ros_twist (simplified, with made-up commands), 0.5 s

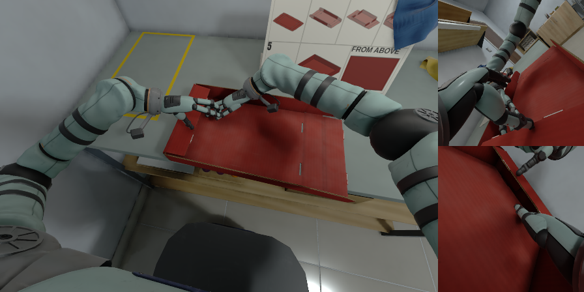R 549 75 767, -2 12 -99, -22 97 12, 24, tips 46 87 63, 22 118 84, 4 129 84. L 454 133 862, 14 -49 -86, -23 83 -51, 81, tips 15 4 103, 18 -90 104, 3 -89 106. Base. Head 12 48. Camera 199 17 1236, 44 14 -89, 20 -98 -5

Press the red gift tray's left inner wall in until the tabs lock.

right_twist: {linear: {x: 0.018, y: -0.061, z: 0.049}, angular: {x: 0.00, y: 0.00, z: 0.00}}
right_gripper: {position: 0.024}
right_thumb: {thumb_x: 0.000, thumb_y: 0.000, thumb_z: 0.000}
right_index: {index_x: 0.000, index_y: 0.000, index_z: 0.000}
right_middle: {middle_x: 0.000, middle_y: -0.002, middle_z: 0.002}
left_twist: {linear: {x: 0.000, y: 0.000, z: 0.000}, angular: {x: 0.00, y: 0.00, z: 0.00}}
left_gripper: {position: 0.081}
left_thumb: {thumb_x: 0.002, thumb_y: 0.000, thumb_z: 0.001}
left_index: {index_x: 0.000, index_y: 0.000, index_z: 0.000}
left_middle: {middle_x: 0.000, middle_y: 0.000, middle_z: 0.000}
cmd_vel: {linear: {x: 0.000, y: 0.000}, angular: {z: 0.000}}
head: {pan: 0.00, tilt: 0.00}
